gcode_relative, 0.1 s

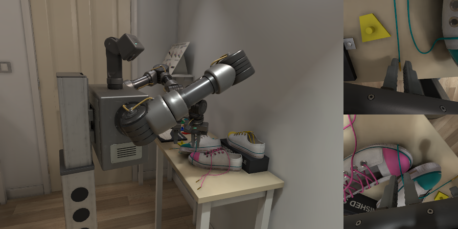R 424 -63 102, 15 15 -98, -72 70 0, 12. L 417 130 49, 1 0 -100, -44 -90 0, 12. Base. Camera -154 -898 507, 45 86 -25, 89 -46 4

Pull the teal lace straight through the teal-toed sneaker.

T1 G91 G1 X1.1 Y1.2 Z-7.7
